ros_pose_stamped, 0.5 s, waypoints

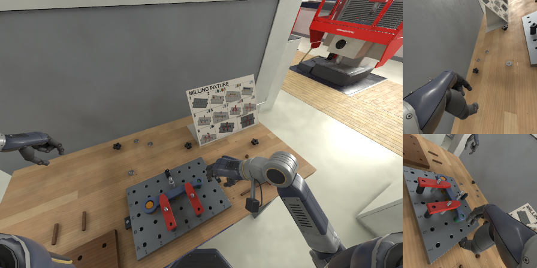R 365 -63 977, 12 10 -99, 45 88 14, 41, tips 15 19 124, 24 74 125, 7 75 125, -10 40 66, -21 39 59. L 430 544 1034, 0 0 -100, -90 43 0, 20, tips 15 -22 124, 15 -71 126, 6 -43 74, -10 -40 66, -21 -39 59. Base. Head 0 46. Camera 113 1 1480, 70 0 -72, 0 -100 0
right_pose: {position: {x: 0.3651, y: -0.0635, z: 0.9772}, orientation: {x: 0.237, y: 0.968, z: 0.063, w: 0.048}}
right_gripper: {position: 0.0407}
right_thumb: {thumb_x: 0.0151, thumb_y: 0.0189, thumb_z: 0.1243}
right_index: {index_x: 0.0241, index_y: 0.0744, index_z: 0.1251}
right_middle: {middle_x: 0.0066, middle_y: 0.0748, middle_z: 0.1253}
right_ring: {ring_x: -0.0098, ring_y: 0.0399, ring_z: 0.0656}
right_little: {little_x: -0.0215, little_y: 0.0391, little_z: 0.0595}
left_pose: {position: {x: 0.4301, y: 0.5441, z: 1.0341}, orientation: {x: -0.533, y: 0.846, z: -0.001, w: 0.002}}
left_gripper: {position: 0.0204}
left_thumb: {thumb_x: 0.0152, thumb_y: -0.0221, thumb_z: 0.1239}
left_index: {index_x: 0.0154, index_y: -0.0715, index_z: 0.1258}
left_middle: {middle_x: 0.0064, middle_y: -0.0434, middle_z: 0.0742}
left_ring: {ring_x: -0.0100, ring_y: -0.0400, ring_z: 0.0660}
left_little: {little_x: -0.0211, little_y: -0.0391, little_z: 0.0594}
base: {forward: 0.0000, left: 0.0000, turn_left: 0.000}
head: {pan: -0.003, tilt: 0.798}

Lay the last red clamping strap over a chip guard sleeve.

right_pose: {position: {x: 0.3913, y: -0.1312, z: 0.9719}, orientation: {x: 0.510, y: 0.858, z: 0.054, w: 0.024}}
right_gripper: {position: 0.0409}
right_thumb: {thumb_x: 0.0152, thumb_y: 0.0189, thumb_z: 0.1243}
right_index: {index_x: 0.0242, index_y: 0.0744, index_z: 0.1251}
right_middle: {middle_x: 0.0058, middle_y: 0.0753, middle_z: 0.1251}
right_ring: {ring_x: -0.0098, ring_y: 0.0398, ring_z: 0.0656}
right_little: {little_x: -0.0214, little_y: 0.0388, little_z: 0.0590}
left_pose: {position: {x: 0.4298, y: 0.5441, z: 1.0342}, orientation: {x: -0.533, y: 0.846, z: -0.001, w: 0.002}}
left_gripper: {position: 0.0203}
left_thumb: {thumb_x: 0.0153, thumb_y: -0.0220, thumb_z: 0.1239}
left_index: {index_x: 0.0154, index_y: -0.0712, index_z: 0.1258}
left_middle: {middle_x: 0.0064, middle_y: -0.0431, middle_z: 0.0742}
left_ring: {ring_x: -0.0101, ring_y: -0.0402, ring_z: 0.0655}
left_little: {little_x: -0.0216, little_y: -0.0393, little_z: 0.0591}
base: {forward: 0.0001, left: 0.0001, turn_left: 0.000}
